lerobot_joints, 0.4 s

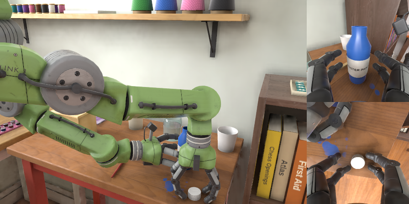R joints -11 5 56 18 151 95 -166, 546 -108 15, 0 0 -100, 86 -52 0, 59, tips 19 -48 146, 18 27 145, -18 34 146, -18 -26 144. L joints -30 0 -3 72 57 34 22, 586 34 58, 99 -6 -13, -6 -100 0, 79, tips 19 48 146, 18 -48 146, -18 -48 147, -18 48 147. Torso joints 770. Camera 264 -590 463, 30 89 -33, 95 -32 1
{"right_j1.pos": -11.0, "right_j2.pos": 5.4, "right_j3.pos": 56.2, "right_j4.pos": 17.5, "right_j5.pos": 151.5, "right_j6.pos": 94.6, "right_j7.pos": -166.5, "right_grip.pos": 46, "right_thumb_x.pos": 18.8, "right_thumb_y.pos": -47.7, "right_thumb_z.pos": 146.0, "right_index_x.pos": 18.4, "right_index_y.pos": 26.9, "right_index_z.pos": 144.7, "right_middle_x.pos": -18.4, "right_middle_y.pos": 33.6, "right_middle_z.pos": 146.2, "right_ring_x.pos": -18.4, "right_ring_y.pos": -26.4, "right_ring_z.pos": 144.3, "left_j1.pos": -30.3, "left_j2.pos": -0.4, "left_j3.pos": -3.0, "left_j4.pos": 72.0, "left_j5.pos": 57.4, "left_j6.pos": 34.1, "left_j7.pos": 22.2, "left_grip.pos": 63, "left_thumb_x.pos": 18.7, "left_thumb_y.pos": 47.6, "left_thumb_z.pos": 146.3, "left_index_x.pos": 18.4, "left_index_y.pos": -47.6, "left_index_z.pos": 146.5, "left_middle_x.pos": -18.4, "left_middle_y.pos": -47.9, "left_middle_z.pos": 146.7, "left_ring_x.pos": -18.4, "left_ring_y.pos": 47.8, "left_ring_z.pos": 146.6, "t1.pos": 770.0}

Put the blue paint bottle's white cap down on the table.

{"right_j1.pos": -11.0, "right_j2.pos": 3.9, "right_j3.pos": 58.9, "right_j4.pos": 17.9, "right_j5.pos": 150.6, "right_j6.pos": 96.8, "right_j7.pos": -167.4, "right_grip.pos": 50, "right_thumb_x.pos": 18.8, "right_thumb_y.pos": -41.7, "right_thumb_z.pos": 147.0, "right_index_x.pos": 18.4, "right_index_y.pos": 37.9, "right_index_z.pos": 146.7, "right_middle_x.pos": -18.4, "right_middle_y.pos": 37.5, "right_middle_z.pos": 147.2, "right_ring_x.pos": -18.4, "right_ring_y.pos": -37.8, "right_ring_z.pos": 146.3, "left_j1.pos": -31.2, "left_j2.pos": -2.2, "left_j3.pos": -2.5, "left_j4.pos": 73.7, "left_j5.pos": 58.6, "left_j6.pos": 34.9, "left_j7.pos": 20.7, "left_grip.pos": 79, "left_thumb_x.pos": 18.7, "left_thumb_y.pos": 57.6, "left_thumb_z.pos": 146.3, "left_index_x.pos": 18.4, "left_index_y.pos": -57.6, "left_index_z.pos": 146.5, "left_middle_x.pos": -18.4, "left_middle_y.pos": -58.5, "left_middle_z.pos": 146.7, "left_ring_x.pos": -18.4, "left_ring_y.pos": 58.5, "left_ring_z.pos": 146.6, "t1.pos": 770.0}
